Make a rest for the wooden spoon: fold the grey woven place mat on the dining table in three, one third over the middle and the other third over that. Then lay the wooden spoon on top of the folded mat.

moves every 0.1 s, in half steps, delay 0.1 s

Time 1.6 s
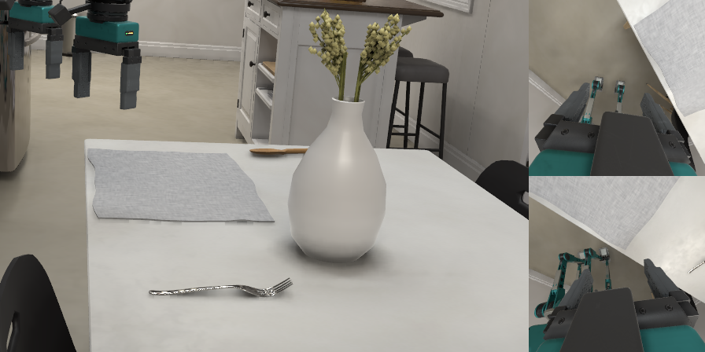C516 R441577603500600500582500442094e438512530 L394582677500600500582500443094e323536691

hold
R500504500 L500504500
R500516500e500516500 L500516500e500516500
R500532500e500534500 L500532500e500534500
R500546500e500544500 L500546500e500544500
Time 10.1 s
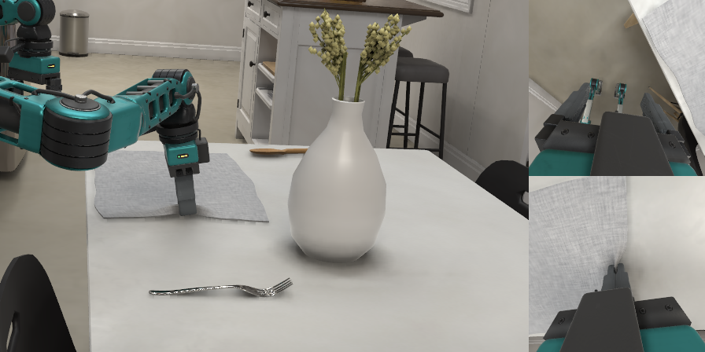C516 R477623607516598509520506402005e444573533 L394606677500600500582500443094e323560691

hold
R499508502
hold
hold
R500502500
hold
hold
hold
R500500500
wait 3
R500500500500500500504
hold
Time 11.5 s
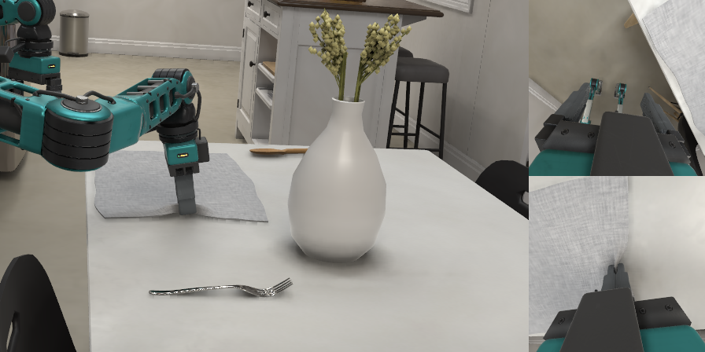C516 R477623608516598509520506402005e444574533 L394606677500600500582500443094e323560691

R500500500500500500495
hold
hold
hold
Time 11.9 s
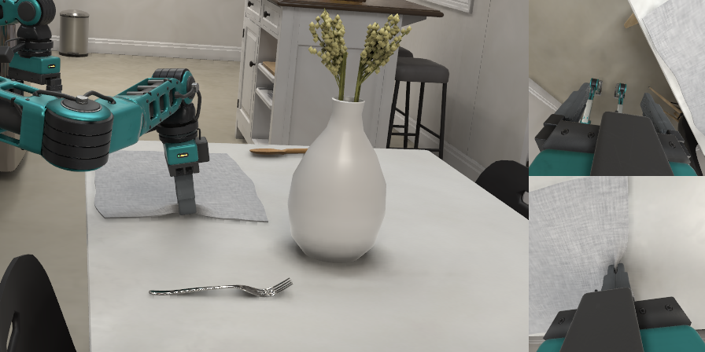C516 R477623608516598509520506402004e444574533 L394606677500600500582500443094e323560691

hold
hold
R502500490
R506498476
R510496461
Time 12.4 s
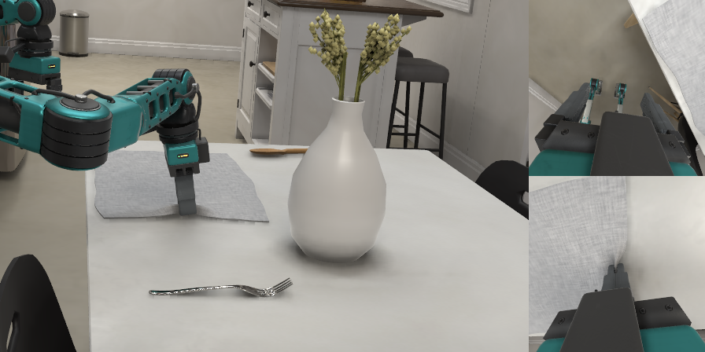C516 R478623606516598509520506402004e444573533 L394606677500600500582500443094e323560691

R511494448
R512494440
R512498440
R511500453
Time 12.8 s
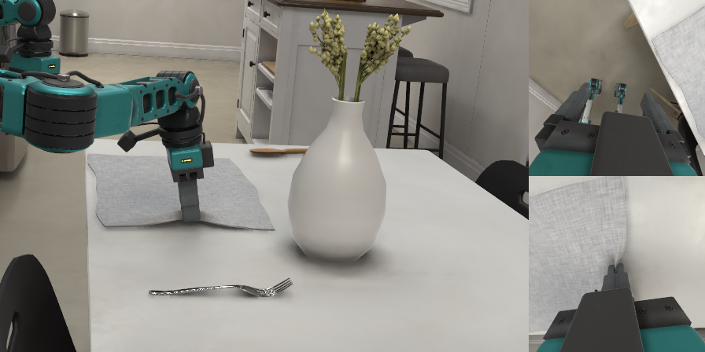C516 R480622595516598509520506402004e441566524 L394606677500600500582500443094e323560691

R508498466496500500500
R504496484488500497500
R500494500480500496500
R499492508472498495500
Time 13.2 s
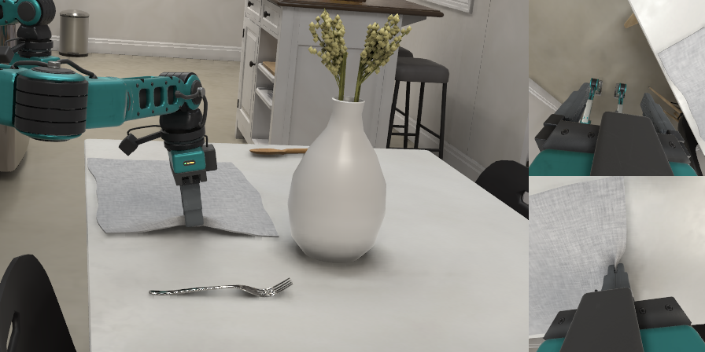C516 R481621589518598502520498402004e440564522 L394606677500600500582500443094e323560691

R499490508466500492500
R498488510466500492500
R496488514464500493500
R496492516464500493500
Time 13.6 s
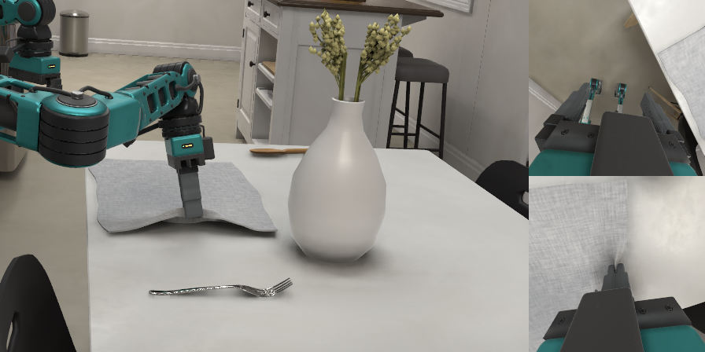C516 R481619591522596480520476405004e444572531 L394606677500600500582500443094e323560691

R497494518466500492500e519510564
R497494516470498494500e519474553
R497492516474498494500e517460548
R496496516476500494500e514450545
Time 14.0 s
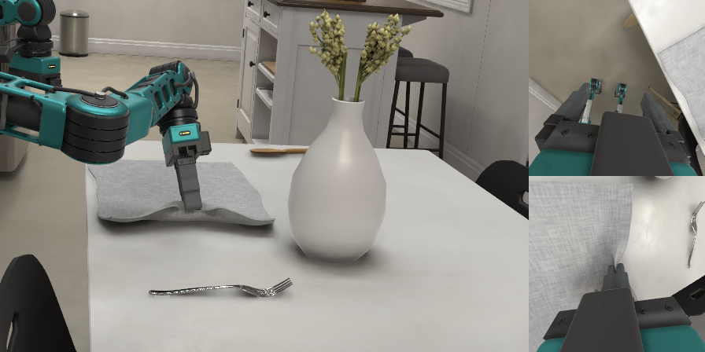C516 R480617595527587458519453414004e448574545 L394606677500600500582500443094e323560691

R495496517474500495500e513446557
R496492520470500494500e508448568 Le498500499
R494490530468500493500
R490490544473500493500e495456594
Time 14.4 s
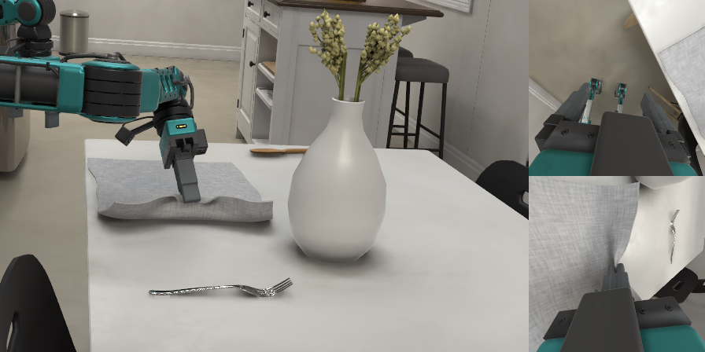C516 R479615600531573439516433428004e451562562 L394606677500600500582500443094e323560691

R487490555480500496500e489460593
R487488562486500496500e483474586
R486492564492500499500e481490577
R485496565e479494571
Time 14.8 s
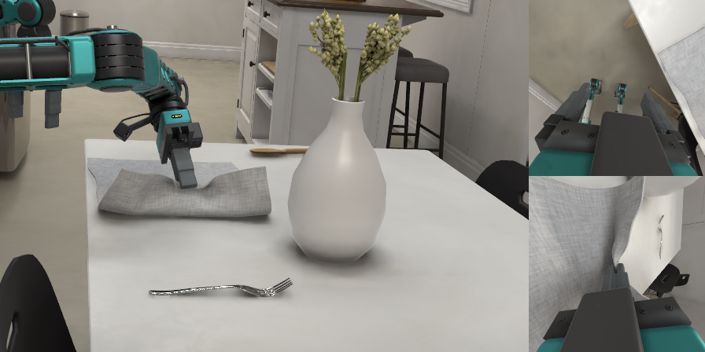C516 R477613612532565431514425436004e449556578 L394606677500600500582500443094e323560691

R484498565e476494568
R485500565502500501500e472494566
R486502564504500500500e473502560
R486506564506498500500e473510554
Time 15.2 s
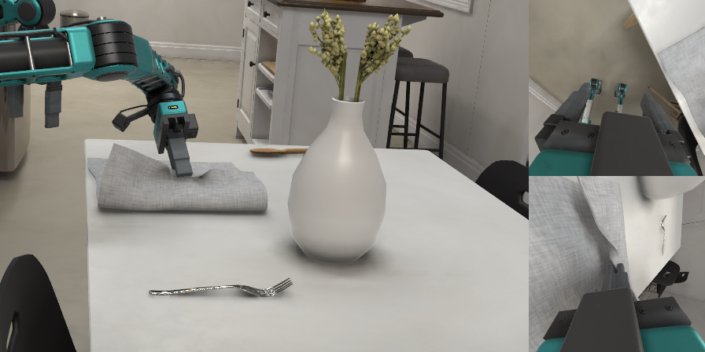C516 R474613626532565431514425435004e443555594 L394606677500600500582500443094e323560691

R487508562506498502500e470514555
R488510560506500500500
R489510547
R493508532504500500500
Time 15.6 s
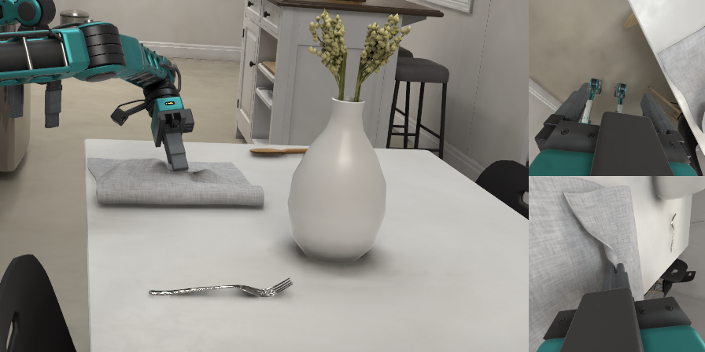C516 R471614640531568434514428432004e436557606 L394606677500600500582500443094e323560691

R497504516
hold
R499500502
hold
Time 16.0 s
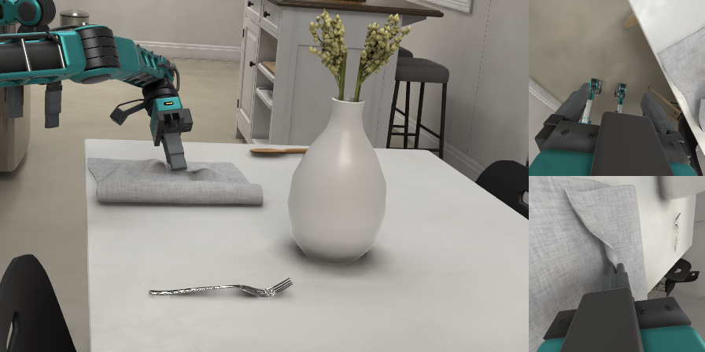C516 R470615643531569435514429431004e434559609 L394606677500600500582500443094e323560691

hold
R499500508
R496500516500500500521
R496500514
hold
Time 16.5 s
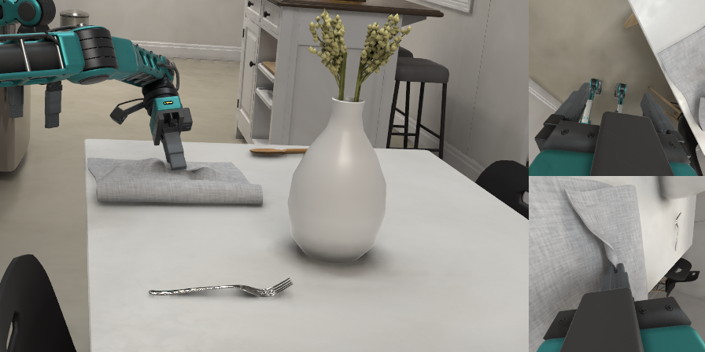C516 R470615645531570435514429431004e432560611 L394606677500600500582500443094e323560691

hold
hold
hold
hold
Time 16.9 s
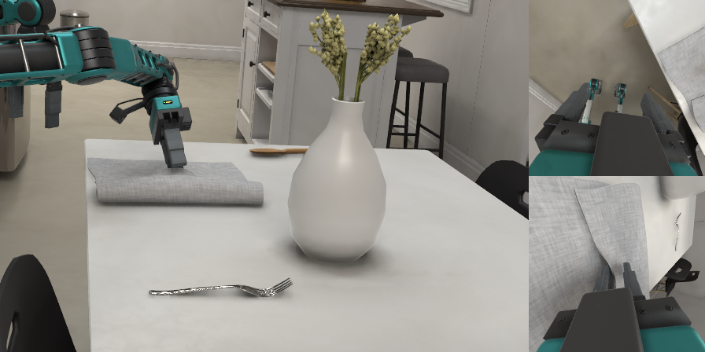C516 R469615645531569435514429431025e432560612 L394606677500600500582500443094e323560691

hold
hold
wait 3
R499492508502500501500
R497482518506500502503
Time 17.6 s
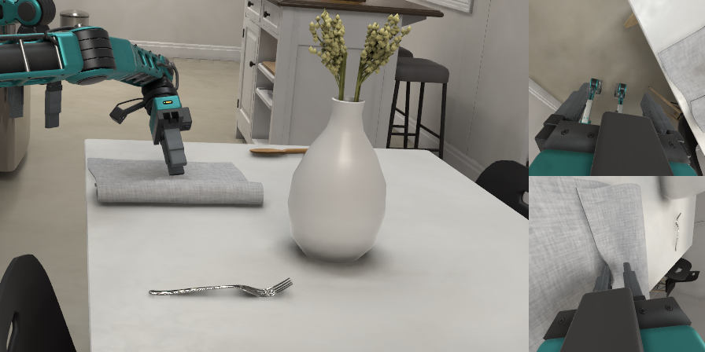C516 R469615645531569435514429431025e432560612 L394606677500600500582500443094e323560691

R492468536514500504500
R491462548524500506507
R488468554530500506500
R487482551532500507506
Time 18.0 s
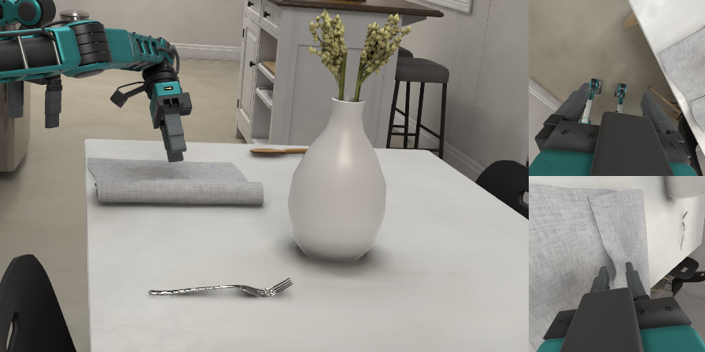C516 R468609652529577443516437424033e429557614 L394606677500600500582500443094e323560691

R490490550532500507500
R491496546534500506507
R489500547534500506500
R491500548534500508507
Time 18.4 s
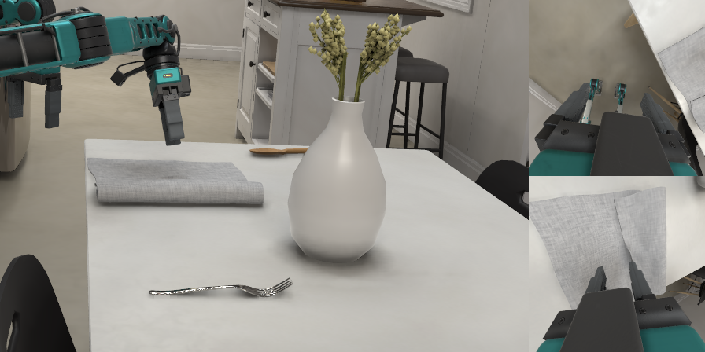C516 R466606663525590464519459411047e430554613 L394606677500600500582500443094e323560691

R489504552534500508500
R487510555534500508504
R486524559528500505500e494508508
R486534559522500505500
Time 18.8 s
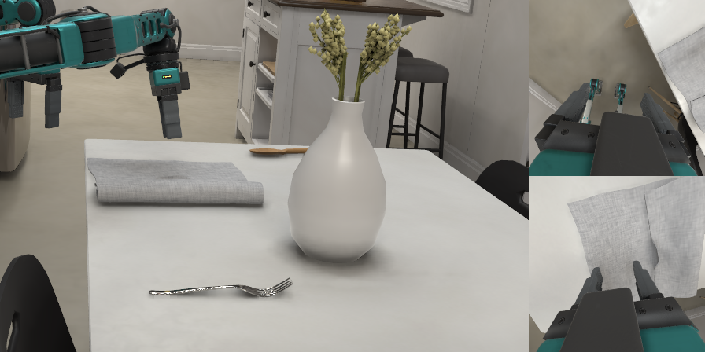C516 R463607675520597488520484403058e432554611 L394606677500600500582500443094e323560691

R490530545512498503500
R495522526
R498512510
hold
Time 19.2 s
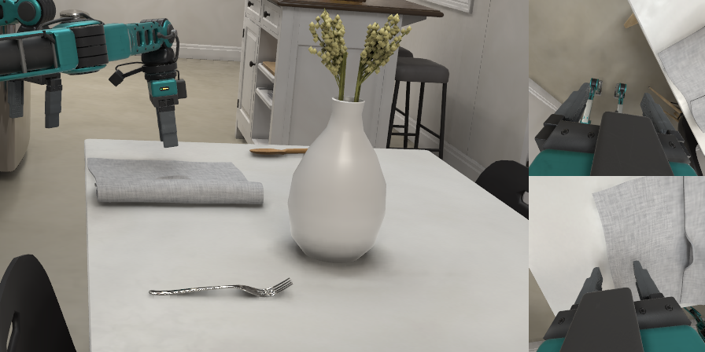C516 R461613685518598498521494402058e427558616 L394606677500600500582500443094e323560691

hold
hold
R500508500502502501500
R501518498
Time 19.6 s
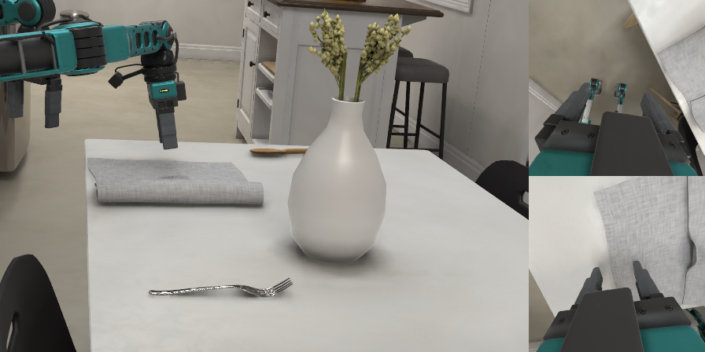C516 R461614685518598498521494402058e427558616 L394606677500600500582500443094e323560691

R502528496
R501532498501500498500
R503530499
R503520499
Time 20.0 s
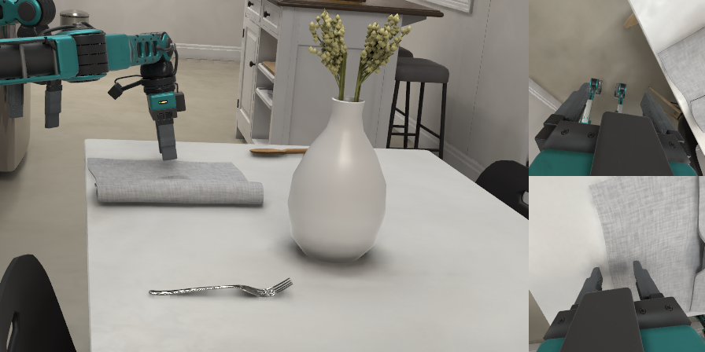C516 R461620684518598499520495402058e429561615 L394606677500600500582500443094e323560691

R500510500
hold
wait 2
R500502500
R500504500
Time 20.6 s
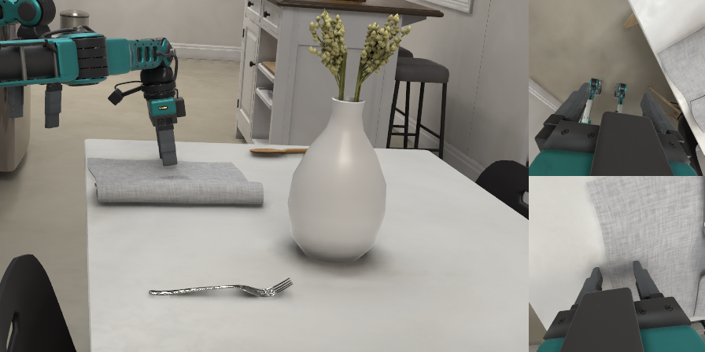C516 R461622684518598499520495402058e429562615 L394606677500600500582500443094e323560691

R500506500
R502506501
R502506496500500500491
R503506493
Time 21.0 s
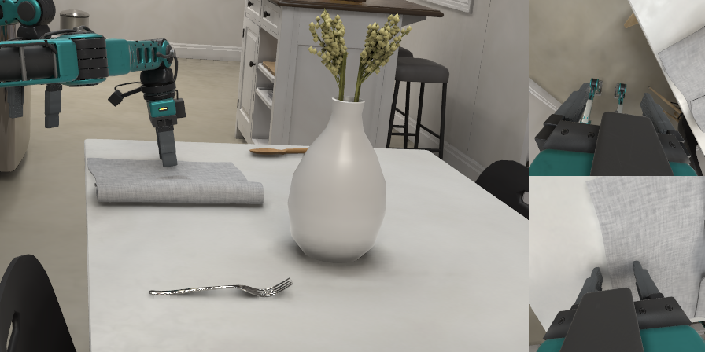C516 R461623684518598499520495402057e429562615 L394606677500600500582500443094e323560691

R505506489499500502481
R504506484
R504506484498500499481
R503506488
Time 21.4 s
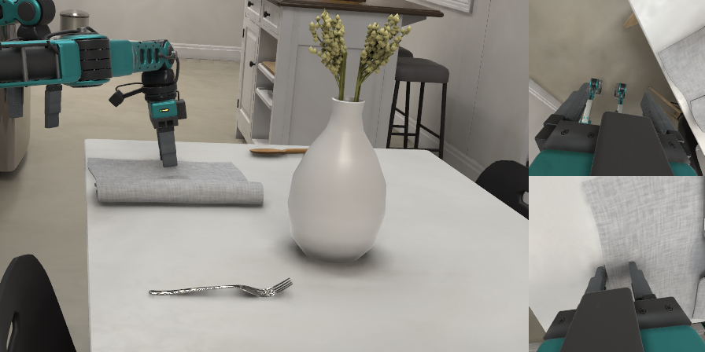C516 R462623683517598500520496402040e431562613 L394606677500600500582500443094e323560691

R502506490500500500490
R503508488
R504508491500500500490
R503508488498502499490
